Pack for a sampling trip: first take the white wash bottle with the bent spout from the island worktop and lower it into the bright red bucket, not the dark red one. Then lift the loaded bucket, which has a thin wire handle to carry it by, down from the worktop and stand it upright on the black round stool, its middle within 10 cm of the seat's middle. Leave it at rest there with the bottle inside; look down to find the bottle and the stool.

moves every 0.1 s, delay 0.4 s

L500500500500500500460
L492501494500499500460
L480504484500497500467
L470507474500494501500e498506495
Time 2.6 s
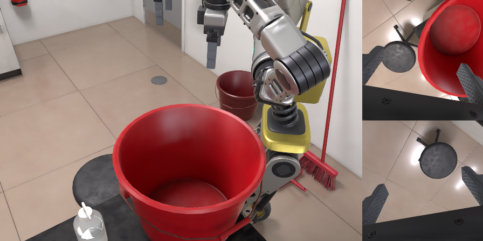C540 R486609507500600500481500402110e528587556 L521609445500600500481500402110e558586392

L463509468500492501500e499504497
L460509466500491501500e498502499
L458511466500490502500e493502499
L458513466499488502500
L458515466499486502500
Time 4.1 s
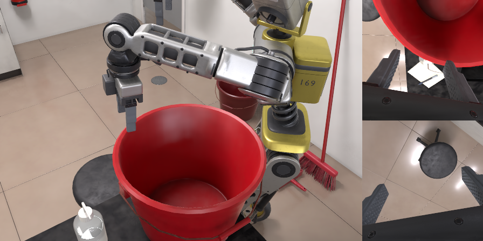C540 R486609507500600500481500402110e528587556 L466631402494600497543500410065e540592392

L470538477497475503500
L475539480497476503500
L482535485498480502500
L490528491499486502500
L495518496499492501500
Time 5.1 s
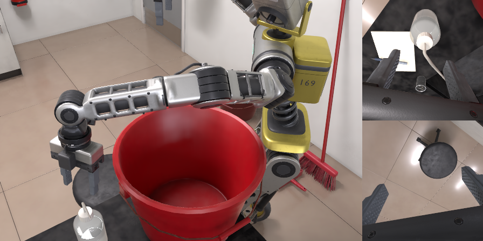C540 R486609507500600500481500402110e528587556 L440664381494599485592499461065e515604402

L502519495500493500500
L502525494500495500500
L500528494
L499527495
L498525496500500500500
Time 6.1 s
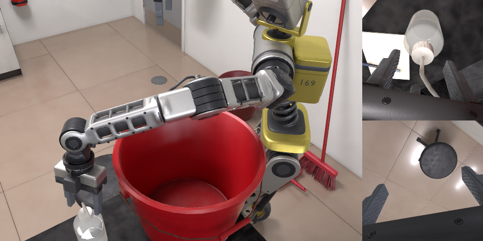C540 R486609507500600500481500402110e528587556 L440680377495599484595500468065e512610400

L500503500
hold
hold
L500500500500500500460
L500500500500500500460
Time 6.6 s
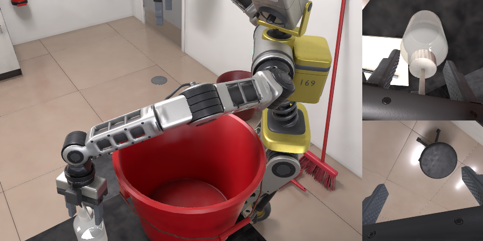C540 R486609507500600500481500402110e528587556 L440688376495599484595500468065e511615400

L500500500500500500460
L500500500500500500466
L500497500
L501485502
L501469505e507488498
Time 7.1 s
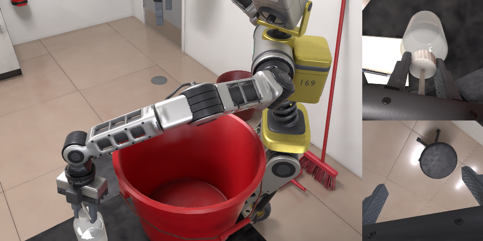C540 R486609507500600500481500402110e528587556 L440688376494599484595500468034e511614400

L502458507
L502455508
L502459507
L502467505
L501480503
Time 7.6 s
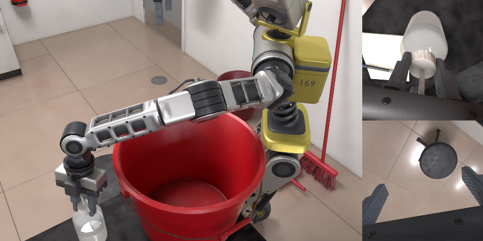C540 R486609507500600500481500402110e528588556 L440680377495599484595500468034e512612400

hold
hold
hold
hold
L502482501
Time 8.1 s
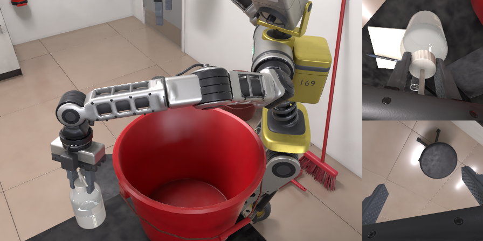C540 R486609507500600500481500402110e528588555 L441663380495599484595500468034e515604401

L504464502
L506450504499500502500
L507444505498500503500
L509442505497500505500
L511443505496499507500
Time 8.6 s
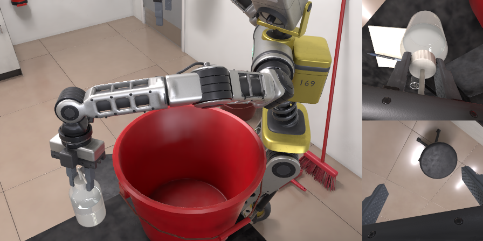C540 R486609507500600500481500402110e528588556 L442659380495599484595500468034e516603401

L515444507495496509500
L520447509495492511500
L530456513497483512500e542481490
L540467517500476512500e545489485
L548481519503473509500
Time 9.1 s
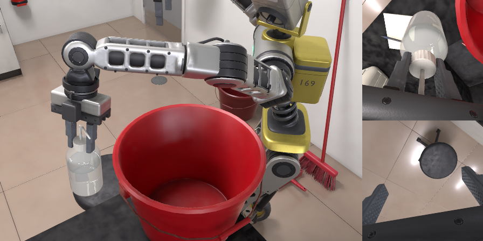C540 R486609507500600500481500402110e528588556 L447629383486597479595507469034e523592404

L552495520506472505500
L551511519507471503500
L547525516507470502500
L541538513508471500500
L535546510509473498500
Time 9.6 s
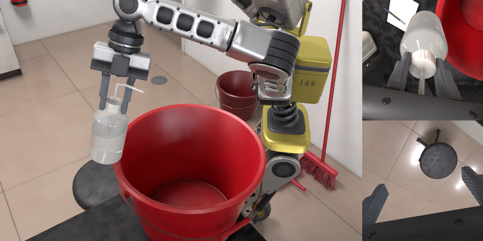C540 R486609507500600500481500402110e528588556 L467611391478593470596526507034e545583399

L530551508509475496500
L526552506508476495500
L523553506508477495500
L521553506507477494500
L519551505507478493500e498508494
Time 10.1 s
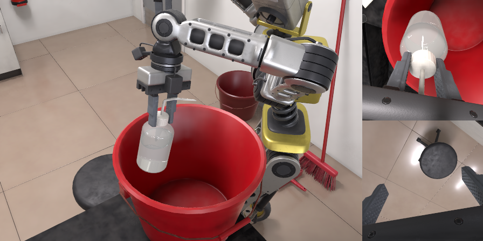C540 R486609507500600500481500402110e528588556 L488627398490596474581523554034e562586392

L516548505506480494500
L513545504504486496500
L509541502502493497500
L505535501501497498500
L503529501
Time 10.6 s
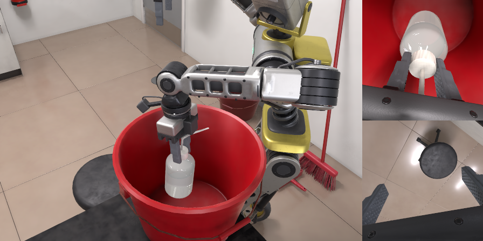C540 R486609507500600500481500402110e528588556 L502659401511599490547504588034e564593386

L503523501
L502519500
L500516500
L500513500
L501506500
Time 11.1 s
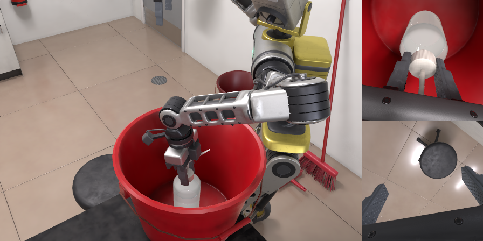C540 R486609507500600500481500402110e528588556 L506680402516599494538500593034e560598383

L500500500
hold
hold
L500500500500500500518
hold
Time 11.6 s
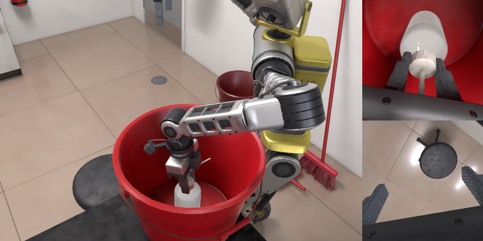C540 R486609507500600500481500402110e528588556 L506687402516599494538500593034e558601381

hold
hold
L500498501
L498486501
L497472502
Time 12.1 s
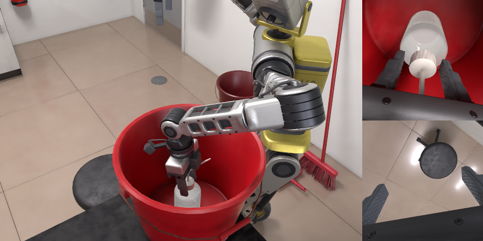C540 R486609507500600500481500402110e528588556 L506687402516599494538500593052e558601381

L497464503
L497460504
L499455506501499501500
L503451507503497503500
L508450509508491509500
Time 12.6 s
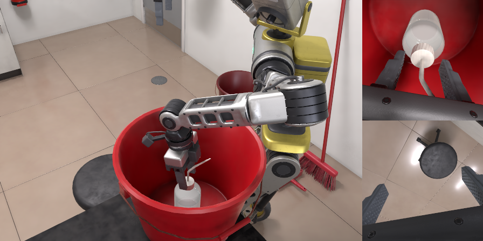C540 R486609507500600500481500402110e528588556 L505679402516599494538500593052e559599382

L512452507514485514500
L518460495518482515500
L523470481519481515500
L527480469519482513500
L529486460519483512500e545540503
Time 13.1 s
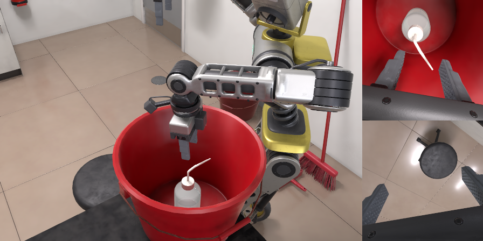C540 R486609507500600500481500402110e528588556 L507653406506600503529495596052e570594386

L529492455518485510500e532550496
L528497453517488509500e521541498
L527500453518488508500e515527502
L527503454519487508500e509521501
L525509456522487508500e504523498
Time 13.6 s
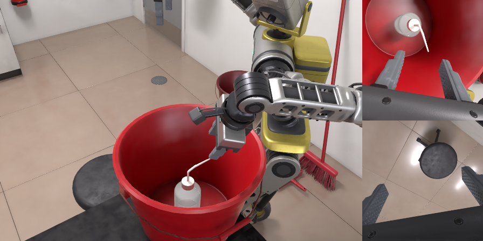C540 R486609507500600500481500402110e528588556 L521639391473590535501464593052e601608389

L522515460524487508500e500521496
L516522469526487508500e499522496
L510529479527488508500
L503538490527489508500
L499545497528491507500
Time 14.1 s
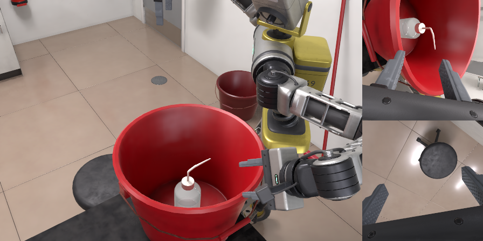C540 R486609507500600500481500402110e528588556 L535642367448564557490429570052e609626388

L498547501527493506500
L497545502523495506500
L497538502514497504500e493522501
L498529502505499501500e494504497
L499516501e497498498
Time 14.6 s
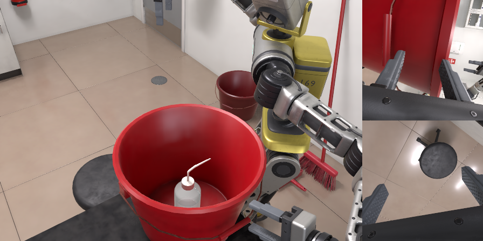C540 R486609507500600500481500402110e528588556 L538661359428520567493403522052e609644387

Le499498499
L500501500
hold
L499500501500500500480
L497500508e505494501
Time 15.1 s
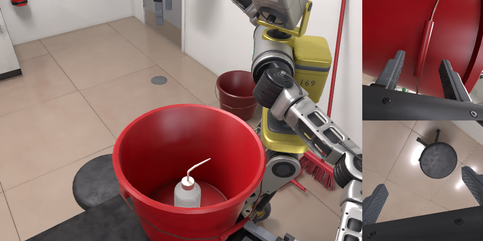C540 R486609507500600500481500402110e528587556 L537677360425504566497400504052e605654387

L493500515500501499500e507489501
L491500517e506486500
L490499514499501499500e504484499
L496492505497501497500e504482500
L502484498495500495500e504479499
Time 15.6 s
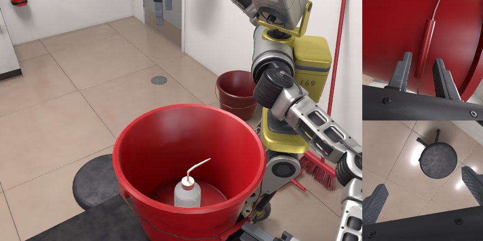C540 R486609507500600500481500402110e528588556 L536677362426505567497400504032e606653388

L505480495493500494500
L505478495491500493500
L504477496490500492500
L503476497490500491500
L501475499490500491500
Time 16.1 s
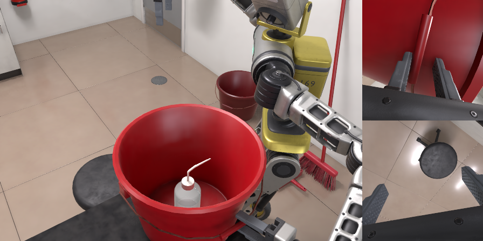C540 R486609507500600500481500402110e528588555 L534672366427513567491401510032e609643388

L500474499490500492500
L500473500492500494500
L499471501495500496500
L499470503497500497500e502490504
L497470505498500498500e504505501
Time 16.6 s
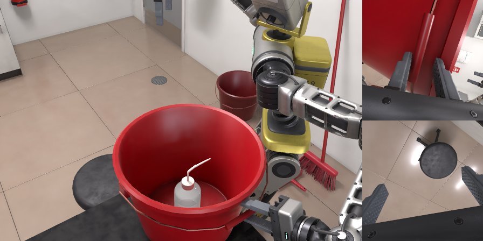C540 R486609507500600500481500402110e528588555 L536659364431538562475407529031e611627390

L496469505e504511500
L494470507499499501500e503514499
L492473509498495503500e506537498
L491475509498490505500e507552499
L490478509497487507500e502551500
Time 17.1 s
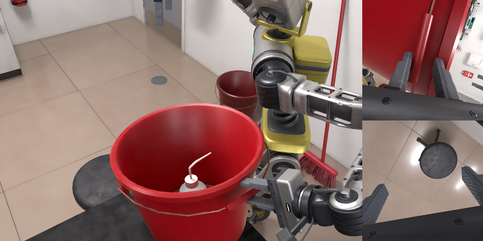C540 R486609507500600500481500402110e528587556 L534644366435549558468413537031e612619392

L484478512496483508500e499549502
L480476515495480510500e494547502
L477475517496479511500e493536502
L474474519497480510500e493523500
L473475523499487507500e482513489
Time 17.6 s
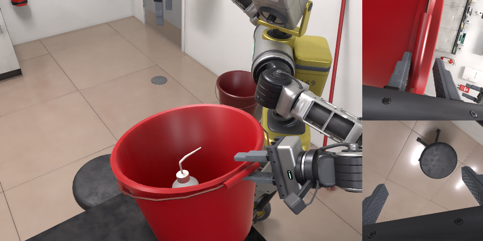C540 R486609507500600500481500402110e528587556 L529630370423546543469413537032e615638392

L473475527500495504500e470507479
L473478529501499502500e468497477
L473482531e478486482
L474488532499500499500e483479485
L475492531496500497500
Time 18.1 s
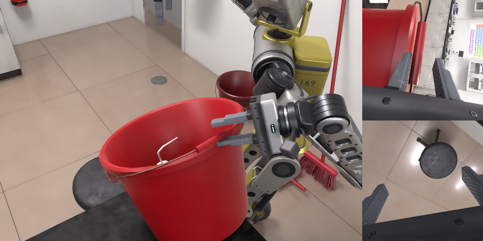C540 R486609507500600500481500402110e528588556 L517618380407535514471410533032e609655391

L477499527495500496500
L481502520495500496500
L491502511
L498501503499500499500
hold
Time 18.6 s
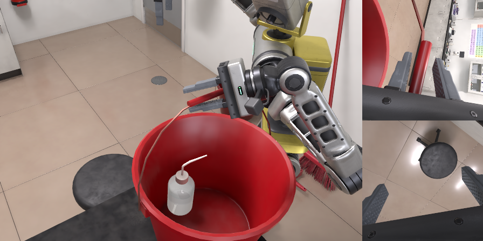C540 R486609507500600500481500402110e528588556 L502609398408537511469412536032e597647381

hold
L500500500500501500468
hold
hold
hold
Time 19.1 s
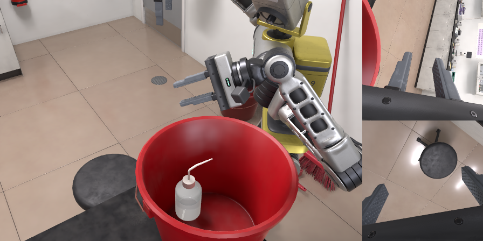C540 R486609507500600500481500402110e528588555 L498610402409540510466414539032e593641378

L500498500
L500492500
L500486500
L500482500
L500481500
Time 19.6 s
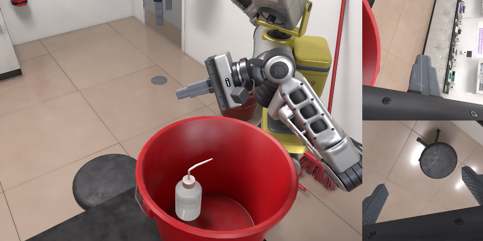C540 R486609507500600500481500402110e528588555 L498609402409540510467414539000e593641378

L500483501
L499487501
L500492500
hold
hold
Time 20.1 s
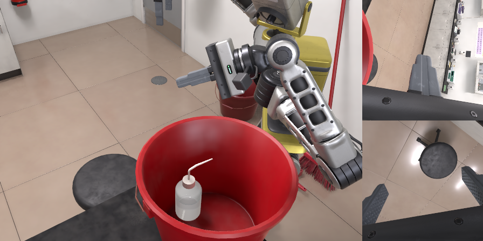C540 R486609507500600500481500402110e528588555 L498601402409540510467414539000e588637376

hold
R500498500 L499498500
R500491500e500491500 L500491500e497493499
R500483500e500482500 L500483500e498484499
R500477500e500478499 L500478500e498479500
R500476500e500479498 L500476500e498478499
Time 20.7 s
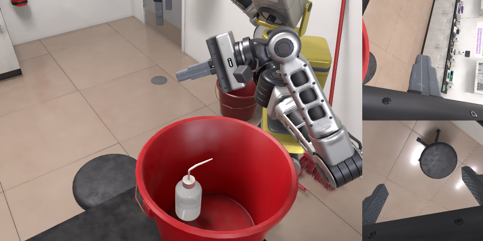C540 R486609507500600500481500402110e528588555 L498598402409540510467414539000e585634375

R500479500e500479499 L500478500e499478500
R500485500e499481503 L500485500e503483501
R500493500e499489504 L500493500e504491501
hold
hold
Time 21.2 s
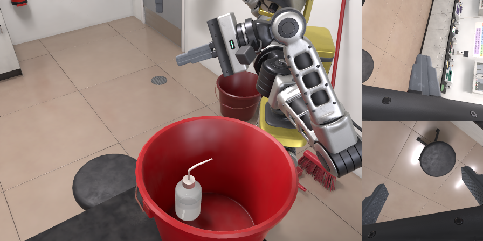C540 R486598507500600500481500402110e529579555 L498587402409540510467414539000e583626375

hold
hold
R504500509e503496512 L479497503499504504540
R507500519e508492524 L457495506499509508540
R508501526e512489529 L446494509499511509536
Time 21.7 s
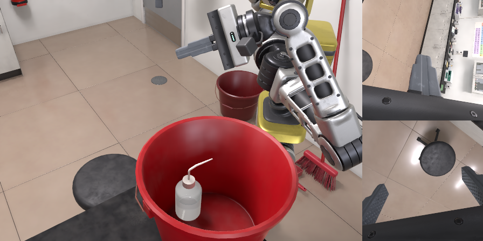C540 R486596507500600500481500402110e528574556 L498585402409540510467414539000e584621375

R510502529e513492532 L445494510499512510500
R512502532e512496535 L444495512499512511500
R513502534 L444495513500512512500
R513502537 L444495516501512512500
R513502539e518500535 L445497519502512512500
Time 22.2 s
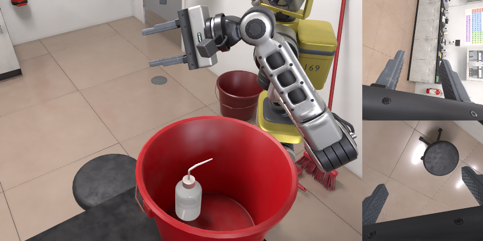C540 R489596516500600500481500402110e531571564 L480582405407530522482412544051e576621373

R514502540e523498533 L447498523504512513500
R515502541e522502533 L450500526505511513500
R515502541e520507533 L454503532506511512500
R515502541e523505530 L459505539507511511500
R515502541e526504526 L469509545508509509500
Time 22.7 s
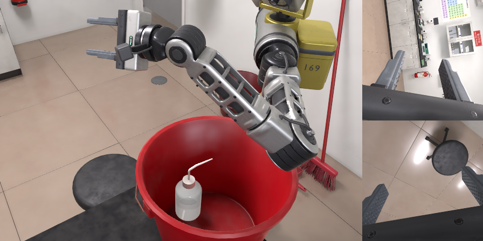C540 R497597536499600500481500402110e539570584 L450580414411510544511411543051e555619373

R515502539e524507524 L481512549509507508500
R514502537e520510523 L494514552509505506500
R512502535e517511520 L504516551508504503500
R510501527e515507514 L510514541506502502500
R507501519e514502508 L511510531504501501500
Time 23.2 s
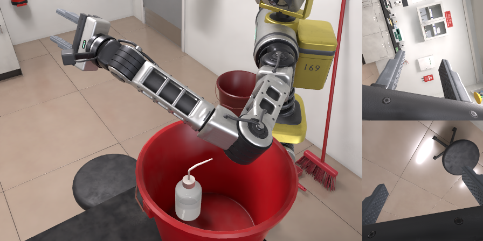C540 R505599558500600499481499402110e553573602 L428584435422486561536411527051e534621379

R505501514e512500505 L512508525504501500500
R505500515 L513509527504500500500
R507501518 L518513535504499500500
R507501518e511505507 L525517542505499499500
R504501511e508501503 L529519544505498498500
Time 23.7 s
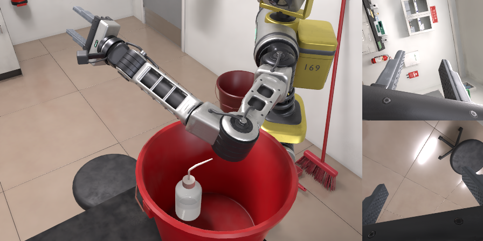C540 R511600573500600500481500402110e562577611 L431591458426475562542410514051e528622382

R501500503 L530518543505498498500e480499513
L531517543505498498500
L532516543505497498500
L533515542504496499500
L533514542504496499500
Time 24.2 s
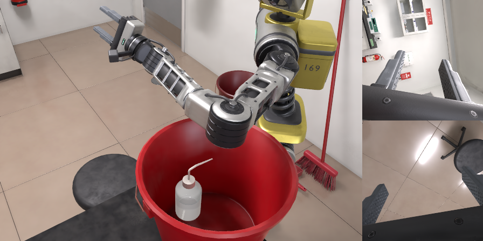C540 R514600581500600500481500402110e568579614 L444598479424470558540409506051e525615385

L532513542504495499500e459501551
L531513543504494499500e459504564
L530512545504494500500e464509572
L528511546504493501500e472513580
L524510547502490502500e483515587
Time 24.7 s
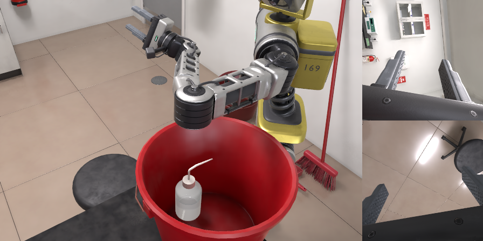C540 R513600581500600500481500402110e568579614 L462607502420468550537407501051e507616400

L521508545501487503500
L514510535499481504500e504520577
L507513520497476504500e511543557
L503518496496475503500e518572528
L500522475496475501500e524580506
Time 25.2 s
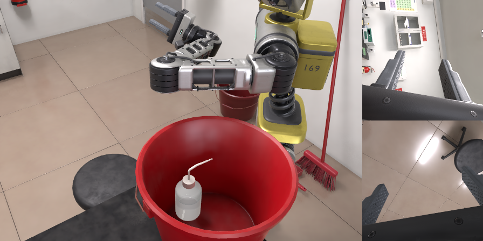C540 R513600581500600500481500402110e568579614 L477613527414465536539408502051e490621441

L502527461497475499500e530575495
L506532453498475498500e535569488
L508534449498476498500e539560482
L510534448499478498500e540551479
L512534448501479498500e544545478
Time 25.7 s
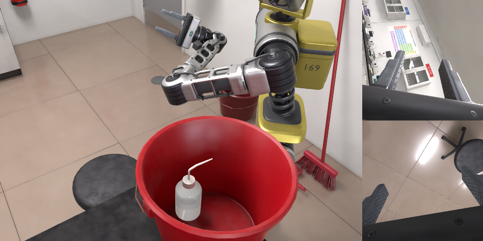C540 R513600581500600500481500402110e568579615 L480623528407462497536410525051e498649466

L513533449502480498500e549541478
L514533449502481498500e554535478
L515533449502481498500e558530479
L515532449502482498500e560523482
L515532450502483498500e556516483
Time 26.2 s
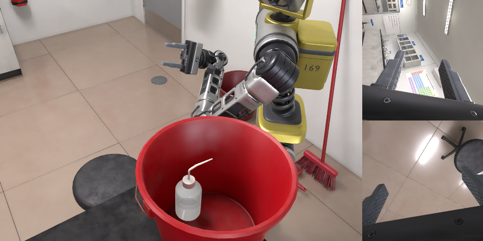C540 R513600581500600500481500402110e568579614 L486642500415468459516409538051e519681457

L514532450503483499500e540508481
L514531451503484499500e523503477
L513529453503485499500e519500477
L511527454503486499500e524500483
L510524456503487499500e527499488
